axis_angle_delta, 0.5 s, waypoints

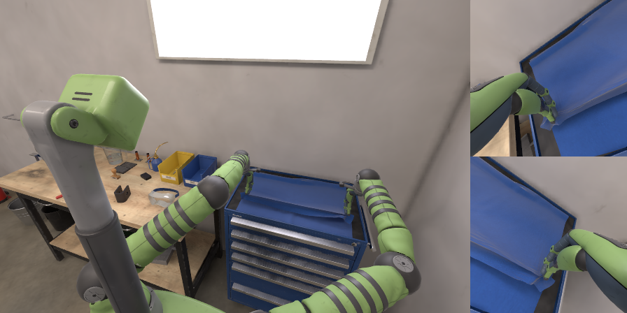R 746 -504 1028, -17 0 -98, 98 0 -17, 0, tips 10 38 145, 21 42 142, 5 50 146. L 744 -4 1028, -18 0 -98, -98 0 18, 0, tips 14 -37 146, 24 -43 142, 5 -51 145. Camera -174 -262 1761, 83 29 -48, 33 -94 -1

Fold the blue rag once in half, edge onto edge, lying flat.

right position: -0.4 -0.1 -0.8; rotation: 0.05 1.00 0.02 1.9; thumb: 0.6 3.0 -0.6; index: -0.2 -1.3 -0.7; middle: 0.0 -1.4 -0.7
left position: -0.4 0.1 -0.7; rotation: -0.04 0.99 -0.12 1.7; thumb: 0.4 -3.1 -0.6; index: -0.5 1.2 -0.6; middle: 0.0 1.3 -0.6
